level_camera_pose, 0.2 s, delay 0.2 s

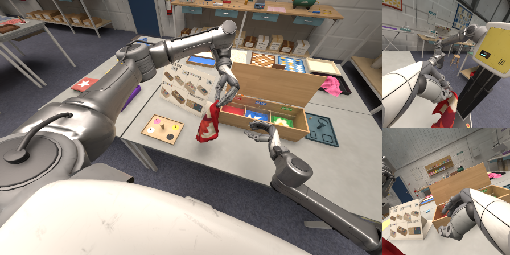R 273 489 339, -61 47 64, 65 -17 74, 33, tips 15 26 134, 25 76 135, 6 75 135, -11 76 131. L 108 362 379, -47 64 -60, -79 0 62, 0, tips 18 -46 135, 24 -57 136, 7 -52 136, -11 -51 131. Base. Head 20 54. Camera 744, 0 82 58, 100 0 0
R568622335439547564565483574033t500500500i500500500m500500500r500500500 L527591345453564440421500562000t500500500i500500500m500500500r500500500 B500500500 E500500

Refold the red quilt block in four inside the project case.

R568623339437563546551490585019t501513498i500493499m500495499r500496500 Lt502477490i498516493m499507496
